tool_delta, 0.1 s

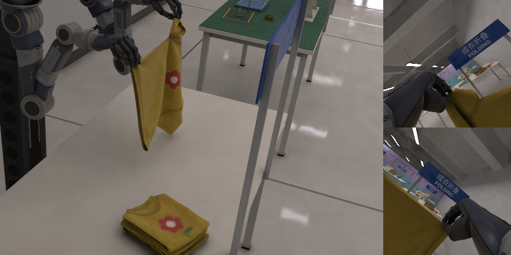R -111 643 1488, 70 65 -29, 60 -76 -25, 0, tips 15 44 122, 20 56 125, 4 53 124, -13 51 121, -28 52 109. L 5 573 1762, 70 65 -29, -60 76 25, 0, tips 15 -45 122, 23 -55 126, 3 -53 125, -13 -48 122, -28 -50 109. Base. Camera 1051, 5 50 86, 99 -11 0

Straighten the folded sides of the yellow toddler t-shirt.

R500498493499500500500t503519490i499486494m500495498r500501500l500500500 L501502493500500500500t503479490i496517492m501506497r500500500l500500500 B460500500
